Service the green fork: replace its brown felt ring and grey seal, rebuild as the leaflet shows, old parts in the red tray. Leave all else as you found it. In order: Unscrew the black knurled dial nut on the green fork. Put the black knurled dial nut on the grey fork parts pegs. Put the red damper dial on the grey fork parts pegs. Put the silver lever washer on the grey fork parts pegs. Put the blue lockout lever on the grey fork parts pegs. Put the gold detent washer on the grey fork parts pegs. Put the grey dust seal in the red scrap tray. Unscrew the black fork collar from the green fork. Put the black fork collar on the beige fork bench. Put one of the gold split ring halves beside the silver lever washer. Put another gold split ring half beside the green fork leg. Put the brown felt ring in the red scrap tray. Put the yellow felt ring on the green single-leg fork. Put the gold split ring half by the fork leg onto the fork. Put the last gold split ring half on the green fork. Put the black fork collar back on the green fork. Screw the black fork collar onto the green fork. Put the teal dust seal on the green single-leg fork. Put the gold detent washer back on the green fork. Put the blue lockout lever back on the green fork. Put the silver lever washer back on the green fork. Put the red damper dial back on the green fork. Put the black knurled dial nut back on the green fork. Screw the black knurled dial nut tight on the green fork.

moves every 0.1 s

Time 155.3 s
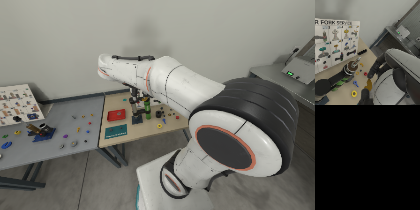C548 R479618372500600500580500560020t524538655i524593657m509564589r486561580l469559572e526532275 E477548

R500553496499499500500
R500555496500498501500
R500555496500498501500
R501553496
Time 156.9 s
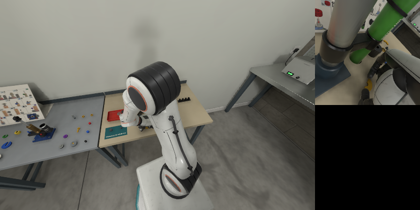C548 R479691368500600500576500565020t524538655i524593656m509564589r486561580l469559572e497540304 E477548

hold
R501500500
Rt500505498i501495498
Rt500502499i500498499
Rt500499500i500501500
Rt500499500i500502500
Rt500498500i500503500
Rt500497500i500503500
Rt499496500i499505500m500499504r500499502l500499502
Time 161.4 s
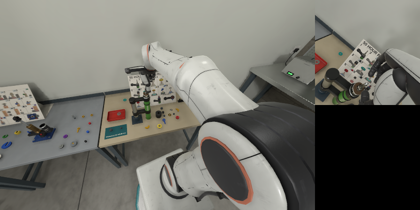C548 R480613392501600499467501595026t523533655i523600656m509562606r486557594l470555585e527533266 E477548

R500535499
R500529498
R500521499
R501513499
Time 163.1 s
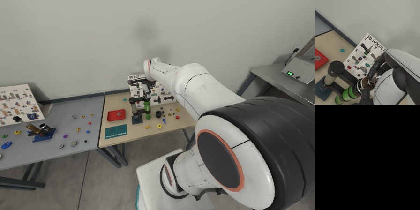C548 R480625392500600500468500595018t523538654i524592656m509561600r486557589l470556581e527533268 E477548

Rm500500495r500500496l501501496
Rm500500496r500501496
Ri501494498m500500496r500501496l500501497
R500498500m500500496r499501496l500501497
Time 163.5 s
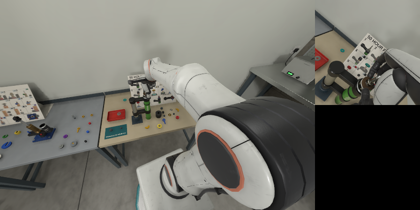C548 R480625392500600500468500595017t524539654i525592656m509562594r486558584l470558576e527533268 E477548

R500493500m500500496r499501496l500501497
R501486499t501506498m500501496r499501497l500501497
R501479499
R500475500m500502498r500502498l500501498
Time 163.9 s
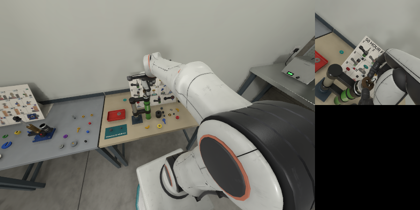C548 R480618392500600500468500595017t524539654i525592656m509563590r486559581l469559573e527533266 E477548

R500474500
R501474499
R501473500
R499473500500499500500
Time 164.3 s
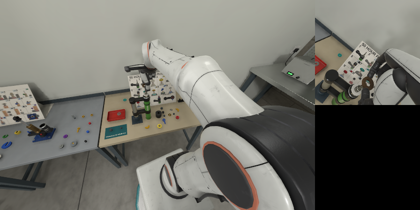C548 R480606392500600500468500595018t524539654i525592656m509564589r486560579l469560572e528533265 E477548

R488477500499497500500
R475481500498493499500
R460488500497490499500
R450495499497487499500
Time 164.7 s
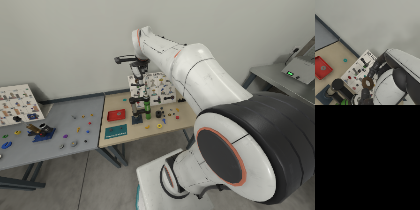C548 R467599392502600498457503590018t524539654i525592656m509564589r486560579l469560572e527532270 E477548

R444501499496485499500
R446507499496484499500
R452517500497484499500
R458527500497483499500
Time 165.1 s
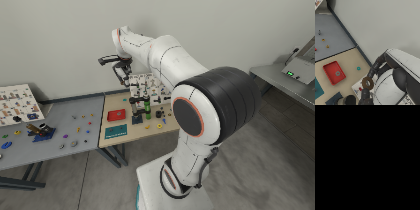C548 R445604391507599493437510577018t524539654i525592656m509564589r486560579l469560572e520532284 E477548

R466536499497483499500
R473544499497483499500
R479548499497482498500
R482549500497482498500
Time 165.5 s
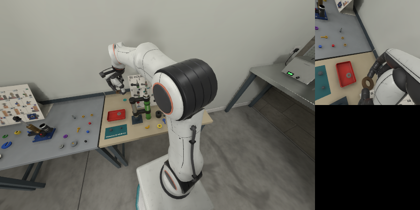C548 R433623391515598491419517556018t524539654i525592656m509564589r486560579l469560572e511535296 E477548

R483550500498482498500
R484550499498482498500
R483552499498482498500
R482553499499483497500
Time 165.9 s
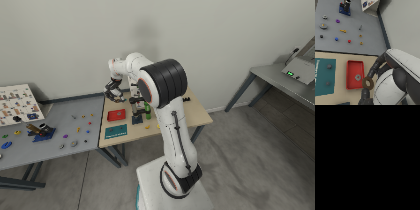C548 R426645391522597492408524532018t524539654i525592656m509564589r486560579l469560572e502540309 E477548

R482554499499484497500
R483552498499485498500
R485553498500486498500
R486552498501487498500
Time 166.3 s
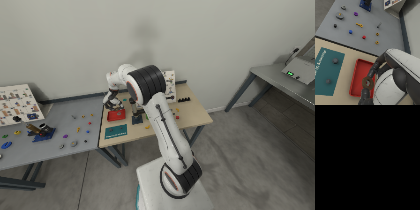C548 R418668390529596496405529510018t524539654i525592656m509564589r486560579l469560572e491550320 E477548

R491543499501491499500
R497531500500495500500
R500515500
hold
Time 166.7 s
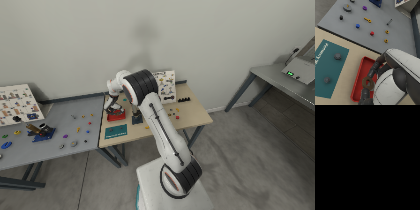C548 R416680390531595498405531503018t524539654i525592656m509564589r486560579l469560572e485557326 E477548

hold
R502499500501500501500
hold
hold
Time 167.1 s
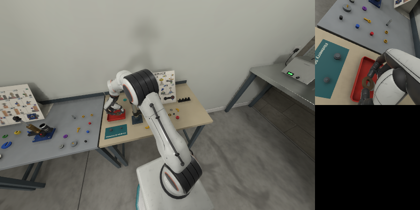C548 R416680391530595499405530504018t524539654i525592656m509564589r486560579l469560572e485556326 E477548

R502506501
R502513502
R502518501t500505499r499501500
R501517500
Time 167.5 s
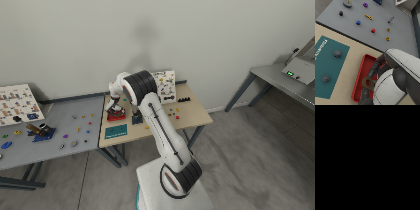C548 R417686391530595499405530504018t524539655i525592656m509564589r486561579l469560572e484559327 E477548

R501514499
R501509499
hold
R501501499
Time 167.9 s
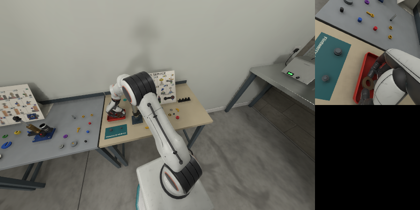C548 R417689391530595499405530504018t524538655i525591656m509564589r485561580l469560572e483560329 E477548

hold
hold
R502500500t500505499i501496499
Rt500502500i500499500
Rt500499500i500501500
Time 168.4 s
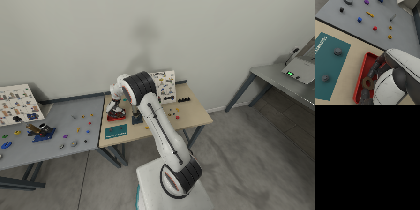C548 R417689391529596499404529504019t523538655i525591656m509564589r485561580l469560572e483560329 E477548

Rt500499500
Rt500498499i500502500
Rt500498499i499503500
Rt500496500i499505500
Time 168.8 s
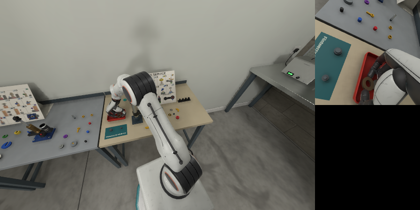C548 R417689391529596499405529504022t523535655i525592655m509564589r485561580l469560572e483560329 E477548

R501499499t500497500i499506501
Rt500499500i499506501
Rt500501500
hold
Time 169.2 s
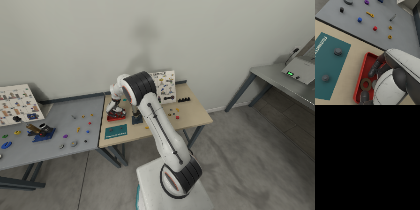C548 R417689391529596499404529504026t523533655i524597655m509564589r485561580l469560572e483560329 E477548

hold
Ri500503502
R501497499
R501492499
R501484499
R501474500i500499500m500498507r500500504l500499502
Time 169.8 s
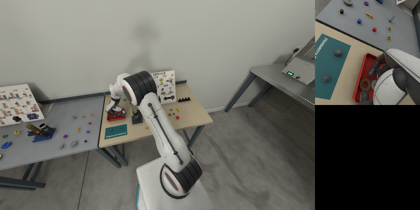C548 R417686391530595499405530504027t523533655i524600657m509564589r485561580l469560572e484559328 E477548

R501460500500501501500t500501500i500499499m500497510r500499506l501497508
R502449500m500498510r500497510l501498505
R502444500500500501500m500500508r500499505l501498507
R501444500500500501500m500501506r500500503l501499506
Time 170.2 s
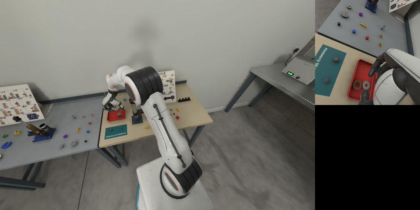C548 R417666391528596499404528504025t523534655i524599656m509561602r485558589l469557579e489552322 E477548

R501443500499500502500r500500503l501498504
R502443499499501502500l501500502
R505443499r500499502
R507443498499501501500r500499502l500500501
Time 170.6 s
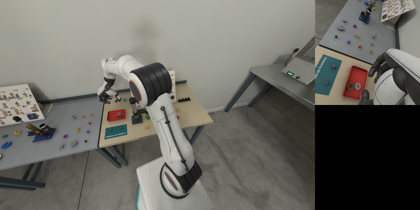C548 R417642391525597499403525505025t523534655i524599656m509562605r486558592l470556584e495546315 E477548

R513446497499500502500
R520446496499500502500
R527450493500501501500l501500500
R532453492500501501500r500500501
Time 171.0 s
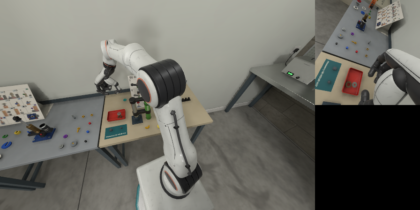C548 R425619389522598500403521506025t523534655i524599656m509562605r486557593l469555585e503540308 E477548

R537457490499501502500
R540461490499501502500
R545466488499500501500
R548473487499500501500
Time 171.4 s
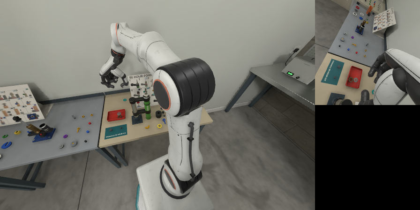C548 R441603385517598500402517507025t523534655i524599656m509562605r486557594l470555585e513535297 E477548

R552482487499501501500
R555489486499501501500
R554497485499501501500
R555505485499501501500
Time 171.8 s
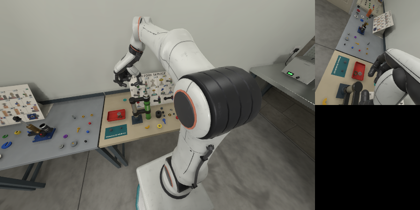C548 R463598379513599500401513508025t523534655i524599656m509562605r486557594l470555585e521532284 E477548

R553514486499500501500
R550521487499500501500
R546530488499501501500
R541536490499501501500
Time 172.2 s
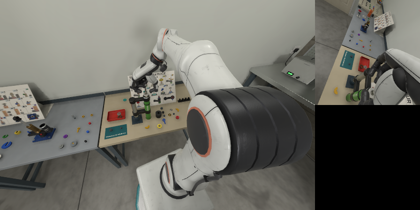C548 R484606373509600500401509509025t523534655i524599656m509562605r486557594l470555585e524532273 E477548

R537540491
R534543491499500500500
R529548492499500501500
R524551494500501501500
